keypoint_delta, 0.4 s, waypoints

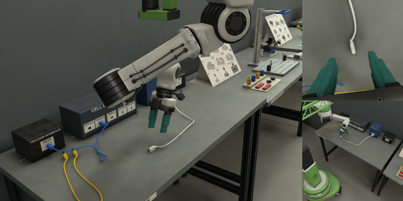R -1 539 1035, -24 94 -24, 71 0 -71, 55. Base. Camera 629, -2 38 92, 100 5 0

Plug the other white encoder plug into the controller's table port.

R434566520594495406536466465
